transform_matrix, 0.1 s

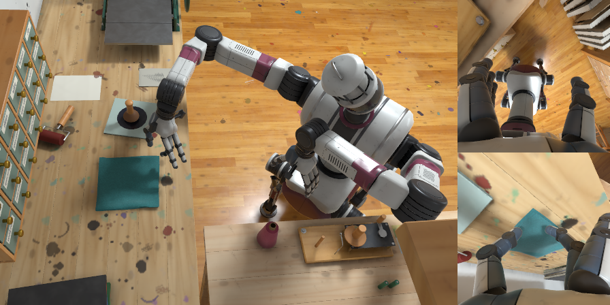R 654 -470 62, 31 -1 -95, 0 100 -1, 39, tips 0 -29 145, 23 102 130, 0 28 146, -23 103 129. L 458 -50 105, 0 0 -100, 0 -100 0, 126, tips 0 76 145, 23 -74 147, 0 -74 147, -23 -74 147. Camera 1161 106 1189, -48 -28 -83, -62 78 10
right matrix: -0.951 0.000 0.310 0.654 -0.004 1.000 -0.011 -0.470 -0.310 -0.012 -0.951 0.062; gripper: 0.039; thumb: 0.000 -0.029 0.145; index: 0.023 0.102 0.130; middle: 0.000 0.028 0.146; ring: -0.023 0.103 0.129
left matrix: 1.000 0.003 -0.001 0.458 0.003 -1.000 -0.001 -0.050 -0.001 0.001 -1.000 0.105; gripper: 0.126; thumb: 0.000 0.076 0.145; index: 0.023 -0.074 0.147; middle: 0.000 -0.074 0.147; ring: -0.023 -0.074 0.147

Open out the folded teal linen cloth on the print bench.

right matrix: -0.950 -0.003 0.311 0.659 -0.007 1.000 -0.011 -0.470 -0.311 -0.012 -0.950 0.058; index: 0.023 0.104 0.129; middle: 0.000 0.027 0.146; ring: -0.023 0.102 0.129
